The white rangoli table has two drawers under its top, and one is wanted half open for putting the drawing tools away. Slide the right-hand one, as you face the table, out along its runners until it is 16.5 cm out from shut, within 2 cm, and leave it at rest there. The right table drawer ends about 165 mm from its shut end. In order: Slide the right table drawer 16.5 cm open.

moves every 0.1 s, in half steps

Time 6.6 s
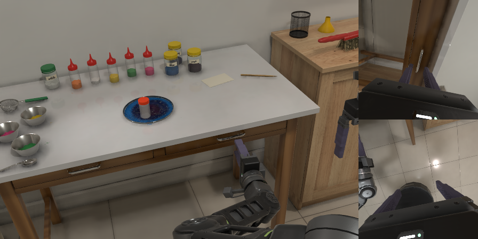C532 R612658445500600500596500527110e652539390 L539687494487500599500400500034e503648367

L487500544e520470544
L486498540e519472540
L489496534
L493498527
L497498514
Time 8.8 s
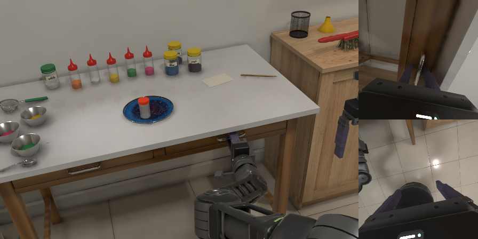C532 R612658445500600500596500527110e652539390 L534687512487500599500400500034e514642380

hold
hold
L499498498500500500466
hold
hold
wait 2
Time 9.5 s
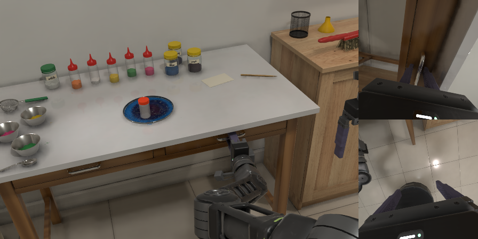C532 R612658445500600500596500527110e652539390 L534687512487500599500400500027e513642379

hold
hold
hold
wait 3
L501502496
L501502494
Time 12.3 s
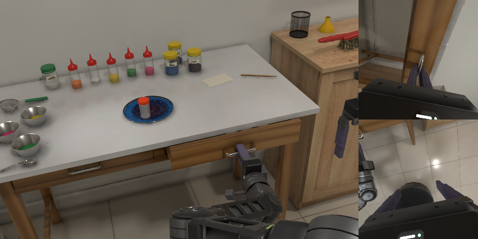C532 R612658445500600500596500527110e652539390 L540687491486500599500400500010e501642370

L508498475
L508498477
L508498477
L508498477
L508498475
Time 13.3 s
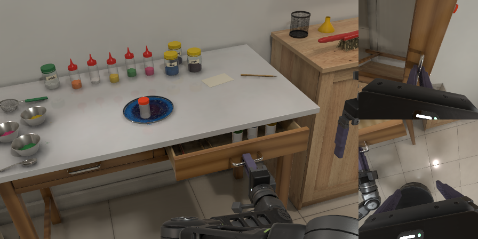C532 R612658445500600500596500527110e652539390 L543687478486500599500400500010e497643364

L508498477
L507498479
L506498483
L505498487
L505498489
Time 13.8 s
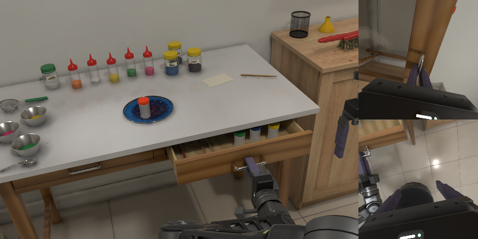C532 R612658445500600500596500527110e652539390 L544687474486500599500400500010e496643363

L505498489
L504498491
hold
L501498496
hold
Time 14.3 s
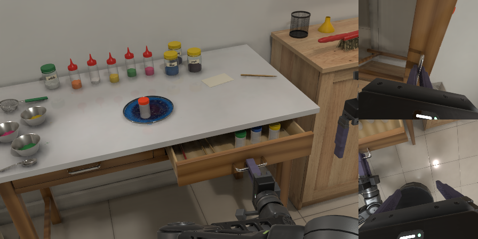C532 R612658445500600500596500527110e652539390 L545687472486500599500400500010e496643362

hold
L502498499500500500540
hold
hold
hold
hold
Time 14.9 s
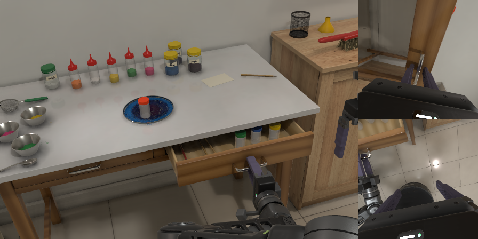C532 R612658445500600500596500527110e652539390 L545686472487500599500400500033e496644362

hold
hold
hold
hold
L499498494
L501498488
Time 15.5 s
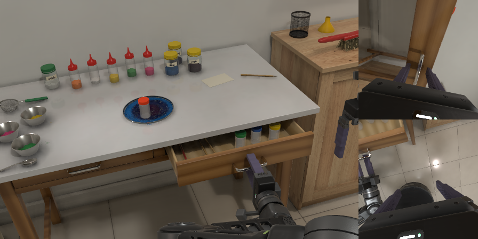C532 R612658445500600500596500527110e652539390 L545686472486501599500400501050e495643362

L503498480
L504498474
L504498466e492510475
L504498458e489522460
L506498452502502500500e485516459
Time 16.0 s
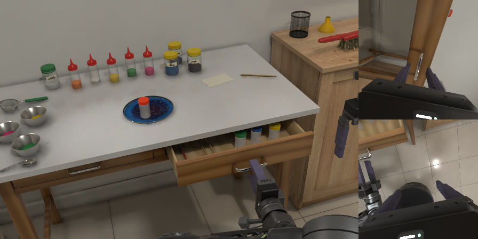C532 R612658445500600500596500527110e652539390 L546686464486501599500400501050e493646356

L504498451502506500500e482508456
L500498451500510500500e478504447
L498498450500512500500e475496451
L499498452502512500500
L501500455502512500500
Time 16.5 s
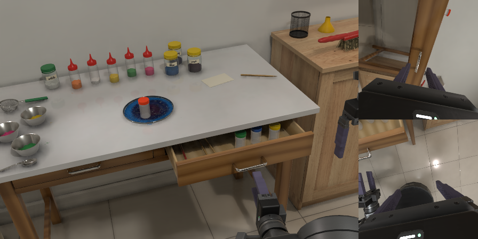C532 R612658445500600500596500527110e652539391 L546686452494501600500400501050e487645344

L502500457500512500500
L503498464500510500500
L500498473502508500500
L500498482502506500500
L500500490
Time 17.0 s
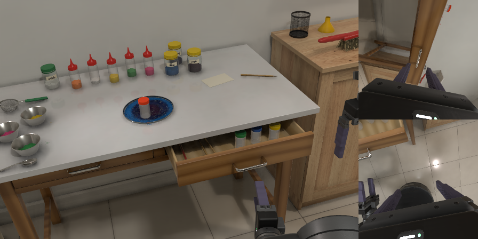C532 R612658445500600500596500527110e652539391 L547686442504500600500400500050e483640339

L501500496
hold
hold
hold
L500498498
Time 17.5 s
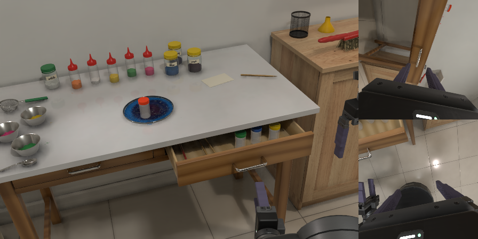C532 R612658445500600500596500527110e652539391 L547687441504500600500400500050e483640339

hold
hold
hold
hold
hold
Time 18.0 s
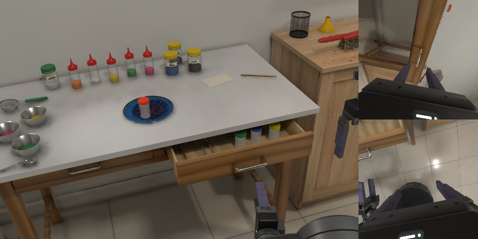C532 R612658445500600500596500527110e652539391 L547687441504500600500400500050e483640339

done
